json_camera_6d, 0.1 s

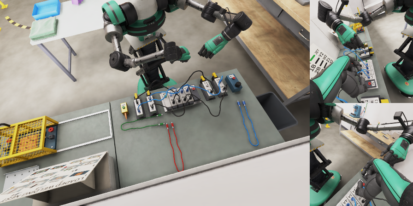R 122 -242 824, -9 21 97, 80 -57 20, 12, tips 17 28 107, 17 66 108, 6 43 74, -10 40 66, -21 39 59. L 281 -277 827, -3 24 97, 87 -48 15, 11, tips 17 -29 106, 17 -66 108, 6 -43 74, -10 -40 66, -21 -39 59. Base. Camera 992, -9 -45 -89
{"right": {"position": [0.122, -0.242, 0.824], "rotation": [-0.594, -0.795, 0.120, 0.799, -0.568, 0.198], "gripper": 0.012, "thumb": [0.017, 0.028, 0.107], "index": [0.017, 0.066, 0.108], "middle": [0.006, 0.043, 0.074], "ring": [-0.010, 0.040, 0.066], "little": [-0.021, 0.039, 0.059]}, "left": {"position": [0.281, -0.277, 0.827], "rotation": [-0.498, -0.846, 0.190, 0.867, -0.476, 0.148], "gripper": 0.011, "thumb": [0.017, -0.029, 0.106], "index": [0.017, -0.066, 0.108], "middle": [0.006, -0.043, 0.074], "ring": [-0.010, -0.040, 0.066], "little": [-0.021, -0.039, 0.059]}, "base": [0.000, 0.000, 0.000]}

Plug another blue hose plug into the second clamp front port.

{"right": {"position": [0.122, -0.242, 0.824], "rotation": [-0.594, -0.795, 0.119, 0.799, -0.568, 0.198], "gripper": 0.011, "thumb": [0.017, 0.028, 0.107], "index": [0.017, 0.066, 0.108], "middle": [0.006, 0.043, 0.074], "ring": [-0.010, 0.040, 0.066], "little": [-0.021, 0.039, 0.059]}, "left": {"position": [0.281, -0.276, 0.827], "rotation": [-0.498, -0.847, 0.189, 0.867, -0.476, 0.148], "gripper": 0.011, "thumb": [0.017, -0.028, 0.106], "index": [0.017, -0.065, 0.108], "middle": [0.006, -0.043, 0.074], "ring": [-0.010, -0.041, 0.066], "little": [-0.021, -0.040, 0.059]}, "base": [0.017, 0.060, -0.052]}
